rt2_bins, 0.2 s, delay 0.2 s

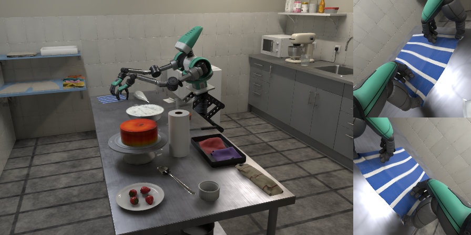R 753 -96 857, 1 1 -100, 91 42 1, 52, tips 15 13 125, 21 80 125, 4 80 125, -13 80 122, -28 82 109. L 733 74 856, 2 0 -100, -94 35 -2, 52, tips 15 -14 125, 21 -80 125, 4 -80 125, -12 -81 122, -28 -83 109. Base. Camera 1143 2637 1594, -31 -89 -34, -94 33 -1

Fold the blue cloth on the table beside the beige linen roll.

0 128 128 126 128 128 128 116 128 128 128 128 128 128 128 128 128 128 128 128 128 128 128 128 128 126 128 128 128 115 127 129 128 128 128 128 128 128 128 128 128 128 128 128 128 128 128 128
